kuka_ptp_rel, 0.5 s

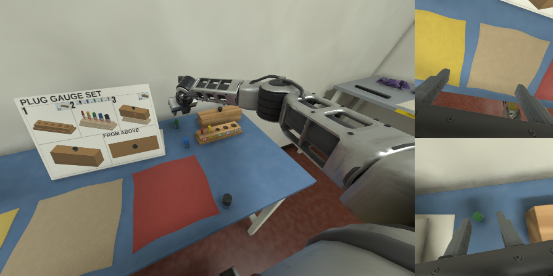R joints 84 16 -94 53 -113 49 38, 705 -102 977, 61 11 -78, 16 -99 -1, 43. L joints -25 114 25 102 111 -84 21, 396 404 1089, 0 0 -100, 0 -100 0, 110. Torso joints 458. Base. Head -20 43. Camera 118 -28 1337, 69 -25 -68, -34 -94 0

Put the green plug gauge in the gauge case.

R: PTP_REL {A1 -3.98, A2 -6.17, A3 -0.49, A4 -10.01, A5 -3.50, A6 -9.17, A7 -1.48}
R: GRIP(48.1)
